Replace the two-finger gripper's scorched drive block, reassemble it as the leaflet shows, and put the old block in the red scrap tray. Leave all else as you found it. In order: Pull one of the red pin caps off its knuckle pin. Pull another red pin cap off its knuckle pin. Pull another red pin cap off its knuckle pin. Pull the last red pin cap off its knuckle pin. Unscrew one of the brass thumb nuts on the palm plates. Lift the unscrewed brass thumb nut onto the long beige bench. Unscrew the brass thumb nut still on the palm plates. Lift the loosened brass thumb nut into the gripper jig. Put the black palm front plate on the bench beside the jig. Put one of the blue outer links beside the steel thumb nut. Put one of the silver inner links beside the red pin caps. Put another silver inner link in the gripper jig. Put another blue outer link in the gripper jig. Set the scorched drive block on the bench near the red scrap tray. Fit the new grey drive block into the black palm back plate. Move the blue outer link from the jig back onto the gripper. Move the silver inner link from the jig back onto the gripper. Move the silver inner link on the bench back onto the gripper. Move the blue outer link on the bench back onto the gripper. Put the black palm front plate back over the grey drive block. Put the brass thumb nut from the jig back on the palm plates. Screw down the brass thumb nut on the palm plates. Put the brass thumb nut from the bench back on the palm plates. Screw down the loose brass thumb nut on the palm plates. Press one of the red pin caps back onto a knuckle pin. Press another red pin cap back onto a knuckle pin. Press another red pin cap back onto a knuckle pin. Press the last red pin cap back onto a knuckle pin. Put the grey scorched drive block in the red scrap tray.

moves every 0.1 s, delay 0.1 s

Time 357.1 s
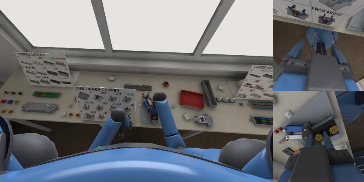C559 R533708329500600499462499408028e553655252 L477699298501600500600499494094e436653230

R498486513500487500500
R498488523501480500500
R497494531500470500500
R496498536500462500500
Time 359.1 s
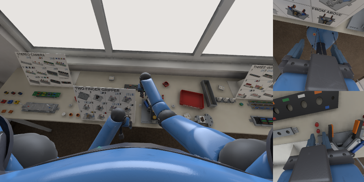C559 R514713367501600500600499496027e539640293 L477699298501600500600499494094e436653230

R500506499
hold
hold
hold
hold
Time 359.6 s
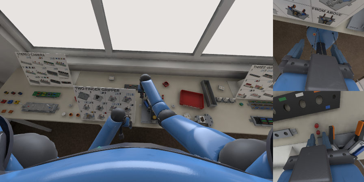C559 R514716367500600500600500495027e539640293 L477699298501600500600499494094e436653230

R499506500
R499511500
R499512500
R499511500500500499500
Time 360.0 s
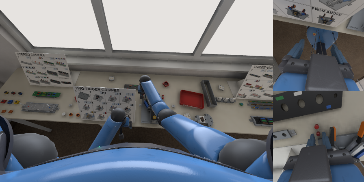C559 R514719367500600500600500495027e538639294 L477699298501600500600499494094e436653230

R499510500
R499508500
hold
R500500500
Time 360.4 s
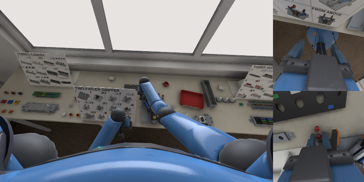C559 R513723367501600500600499495027e537638296 L477699298501600500600499494094e436653230

R500500500500500500483
hold
hold
R501499500
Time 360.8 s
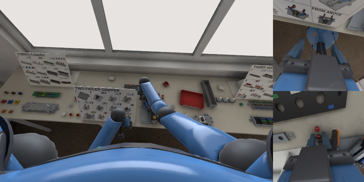C559 R513723367501600500600499495027e537638296 L477699298501600500600499494094e436653230

hold
hold
hold
hold
R500492500500500500495
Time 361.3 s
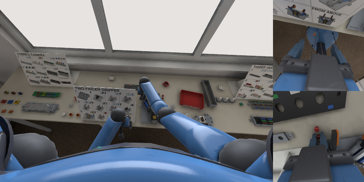C559 R513723367501600500600499495014e537638296 L477699298501600500600499494094e436653230

R500482500
R500472499
R500467498
R501469499499498500500
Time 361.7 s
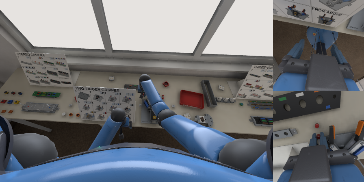C559 R513714367501600501600499495014e538640293 L477699298501600500600499494094e436653230

R503475499499496500500
R510481498500491500500
R518486497500484500500
R527492495500474500500
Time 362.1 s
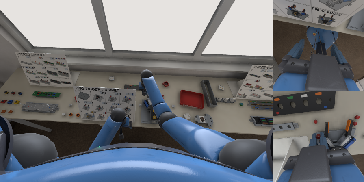C559 R517703366501600501600499507014e540642291 L478699298501600500600499494094e437653230

R532496492500466500500
R531499490500464500500
R527500489500466499500
R518500489500472499500
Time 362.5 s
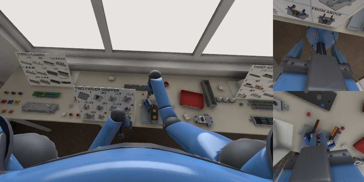C559 R530702363500600501584499554014e545645286 L477699298501600500600499494094e436653230

R507499488499478500500
R494499489499477500500
R482500488500472499500
R473501488500467500500
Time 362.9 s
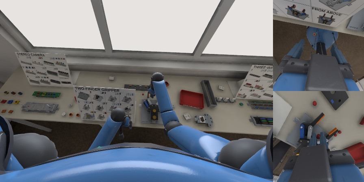C559 R531702359500600501558499582014e547648281 L477699298501600500600499494094e436653230

R469503488500466500500
R472506489500472500500
R479509491500480500500
R488510495500487501500
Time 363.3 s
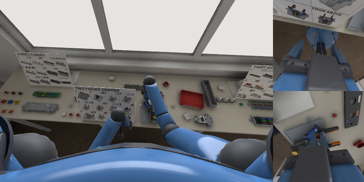C559 R519704354501600501515499599014e544648278 L477699298501600500600499494094e436653230

R495509498500492501500
R499505500
R500502500500499500500
hold
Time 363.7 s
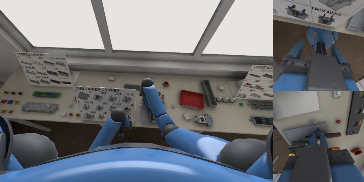C559 R516707353500600501505499600014e543649277 L477699298501600500600499494094e436653230

R500499500
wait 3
R500500500
R500501500
R499502500
R499503500
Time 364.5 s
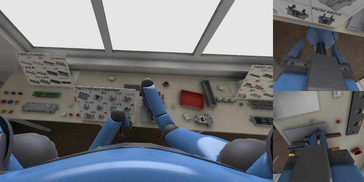C559 R516707353500600501505499600014e543649277 L477699298501600500600499494094e436653230

R500504500
R500505500
R500505500
R500506500
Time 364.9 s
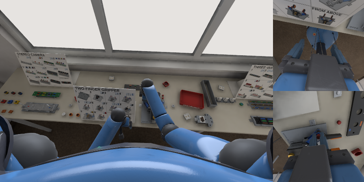C559 R516709353500600501505499600014e543649278 L477699298501600500600499494094e436653230

R500504500
hold
hold
hold
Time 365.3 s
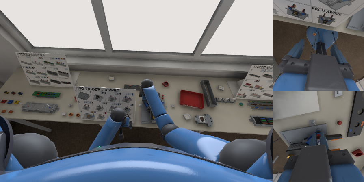C559 R516710353500600501505499600014e543648278 L477699298501600500600499494094e436653230

R500500501
hold
hold
hold
R500500500500500500500
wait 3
R500500500500500500515
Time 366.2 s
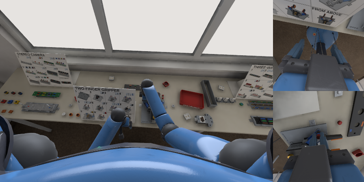C559 R516710353500600500505500600014e543648278 L477699298501600500600499494094e436653230

R500500500501500500512
R499500499
hold
hold
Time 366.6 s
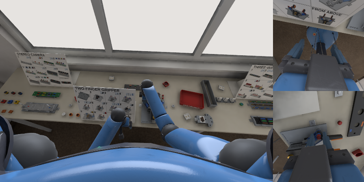C559 R516710353500600501505499600026e543649277 L477699298501600500600499494094e436653230

hold
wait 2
R500492500500501500500
R500485500500503500500
R504483503500508500500
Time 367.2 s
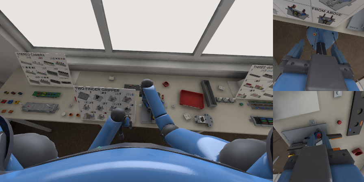C559 R516708353500600501506499600026e543649277 L477699298501600500600499494094e436653230

R509485506500515500500
R515490509500523500500
R519495512500529500500
R516498513500530500500
